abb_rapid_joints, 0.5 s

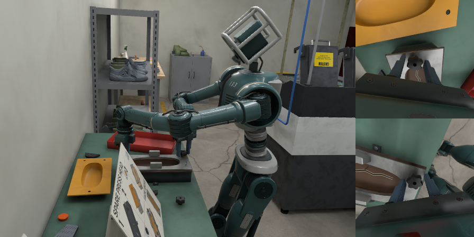R joints 65 11 -84 110 -113 99 149, 314 30 96, 0 0 -100, -79 -61 0, 47. L joints 78 17 -85 60 -101 85 -151, 580 111 96, 1 0 -100, -24 -97 0, 47. Torso joints 479. Base. Camera 379 1345 697, -2 -95 -31, -100 0 6
T_ROB_R: MoveAbsJ [65.0,10.6,-84.4,110.2,-112.9,99.1,148.8], vmax, fine, tool0;
T_ROB_R: g_MoveTo 46.8;
T_ROB_L: MoveAbsJ [77.8,16.9,-85.1,59.9,-101.1,85.0,-150.7], vmax, fine, tool0;
T_ROB_L: g_MoveTo 46.8;
Set_torso [479.1];
Set_base [0.0,0.0,0.0];

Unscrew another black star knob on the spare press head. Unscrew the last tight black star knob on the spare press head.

T_ROB_R: MoveAbsJ [65.0,10.6,-84.4,110.2,-113.0,99.1,149.1], vmax, fine, tool0;
T_ROB_R: g_MoveTo 5.2;
T_ROB_L: MoveAbsJ [77.8,17.0,-85.0,60.0,-101.0,84.9,-151.1], vmax, fine, tool0;
T_ROB_L: g_MoveTo 5.2;
